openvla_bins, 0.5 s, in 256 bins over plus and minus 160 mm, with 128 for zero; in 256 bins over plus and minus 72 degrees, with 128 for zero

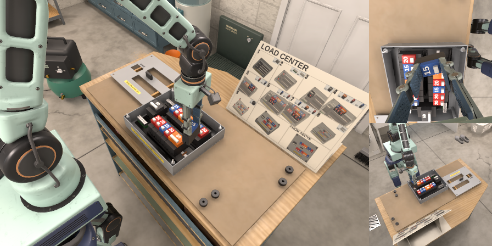R 24 3 789, 1 66 75, -57 62 -54, 37. Base. Camera 774, -1 -66 -75

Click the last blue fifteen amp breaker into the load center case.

113 146 136 129 141 143 47 128 128 128
